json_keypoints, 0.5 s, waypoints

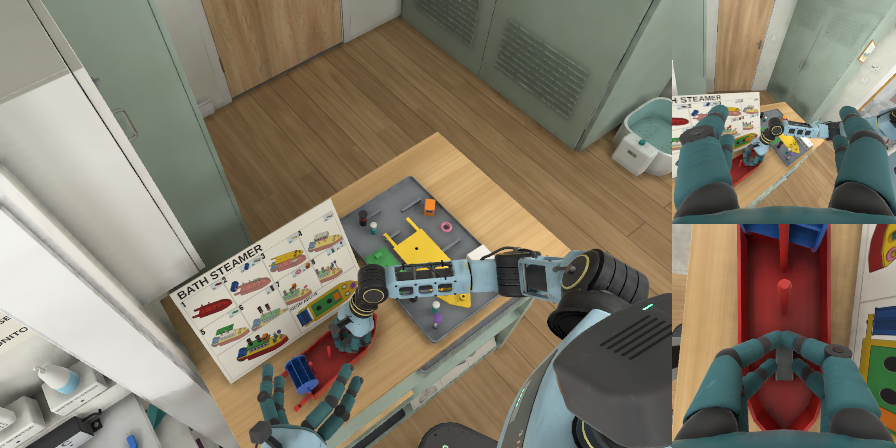R 479 -128 37, 16 39 -91, 93 -37 1, 0, tips 19 -6 128, 19 3 127, -19 15 131, -19 -14 131. L 415 74 493, 25 -95 -18, -87 -30 38, 112, tips 19 66 131, 19 -66 131, -19 -66 131, -19 66 131. Base. Camera 254 215 1241, 28 -45 -85, -89 -45 -6
{"right": {"points": [460.2, -174.1, 145.7, 470.1, -124.1, 36.6, 488.7, -131.6, 36.7], "thumb": [18.6, -6.2, 127.6], "index": [18.6, 3.0, 126.8], "middle": [-18.6, 14.8, 130.6], "ring": [-18.6, -14.2, 130.7]}, "left": {"points": [385.5, 188.0, 514.6, 357.9, 54.0, 518.0, 473.1, 93.7, 468.0], "thumb": [18.6, 66.1, 131.0], "index": [18.6, -66.2, 131.0], "middle": [-18.6, -66.2, 131.0], "ring": [-18.6, 66.2, 131.0]}, "base": [0.0, 0.0, 0.000]}

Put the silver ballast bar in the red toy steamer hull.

{"right": {"points": [459.9, -175.0, 144.8, 431.0, -108.9, 35.8, 527.2, -147.6, 36.1], "thumb": [18.6, -56.7, 133.9], "index": [18.6, 55.2, 133.7], "middle": [-18.6, 57.5, 133.3], "ring": [-18.6, -55.6, 134.0]}, "left": {"points": [385.3, 188.0, 514.8, 357.7, 54.0, 518.1, 473.0, 93.7, 468.2]}, "base": [-0.1, 0.2, 0.000]}
